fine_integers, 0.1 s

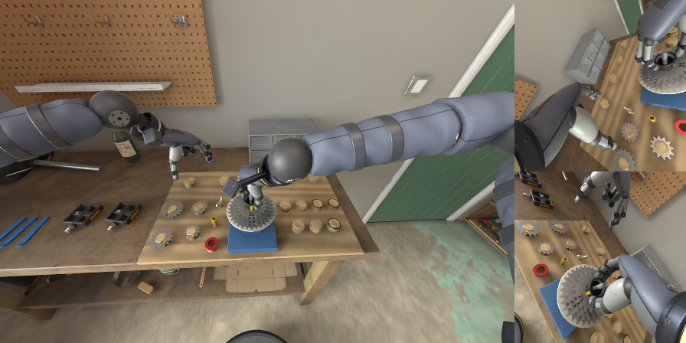R 442 31 179, 2 1 -100, 82 57 2, 37, tips 15 19 125, 24 71 126, 6 72 125, -10 41 63, -21 39 57. L 520 205 220, 1 0 -100, -76 66 0, 96, tips 15 8 124, 24 -104 125, 6 -105 125, -10 -40 66, -21 -39 59. Base. Camera 134 2 544, 75 3 -66, 3 -100 0
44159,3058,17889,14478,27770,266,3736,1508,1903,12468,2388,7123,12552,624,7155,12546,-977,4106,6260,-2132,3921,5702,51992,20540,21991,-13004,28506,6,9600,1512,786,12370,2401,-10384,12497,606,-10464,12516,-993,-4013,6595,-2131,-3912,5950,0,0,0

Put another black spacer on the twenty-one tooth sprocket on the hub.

44176,3123,17563,14476,27770,257,2261,1503,2254,12432,2375,6998,12537,623,6914,12478,-982,4119,6241,-2107,3919,5696,51694,22825,19346,-12260,28827,-3,8924,1497,402,12390,2401,-9889,12541,606,-9972,12516,-982,-4029,6646,-2095,-3911,6015,2,0,1
